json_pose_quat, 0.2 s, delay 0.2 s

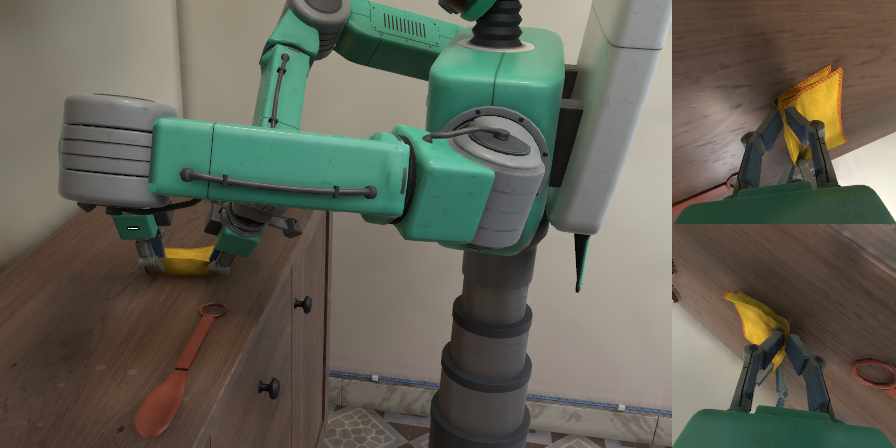R 428 82 874, 51 -34 -79, -22 84 -50, 5. L 520 105 871, -1 -35 -94, 23 -91 34, 6. Base. Camera -10 1019 1390, 23 -89 -40, -96 -27 2
{"right": {"position": [0.428, 0.082, 0.874], "rotation": [0.232, -0.172, 0.931, -0.224], "gripper": 0.005}, "left": {"position": [0.520, 0.105, 0.871], "rotation": [0.178, 0.977, 0.113, -0.023], "gripper": 0.006}, "base": [0.000, 0.000, 0.000]}

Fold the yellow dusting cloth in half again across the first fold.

{"right": {"position": [0.428, 0.085, 0.869], "rotation": [0.232, -0.172, 0.931, -0.225], "gripper": 0.004}, "left": {"position": [0.519, 0.114, 0.862], "gripper": 0.005}}
